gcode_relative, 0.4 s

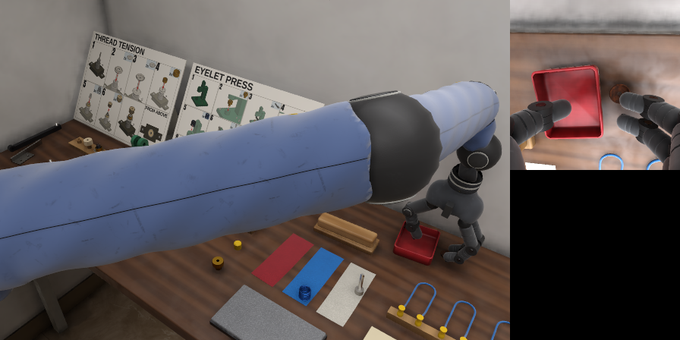R 923 -605 30, 0 10 -100, 0 -100 -10, 58, tips 0 -41 166, 15 40 168, -15 40 168. Base. Camera 103 -750 763, 63 51 -58, 63 -78 0

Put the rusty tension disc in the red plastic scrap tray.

G91 G1 X-0.6 Y0.5 Z-4.0 A0.0 B0.0 C0.0 S58.3
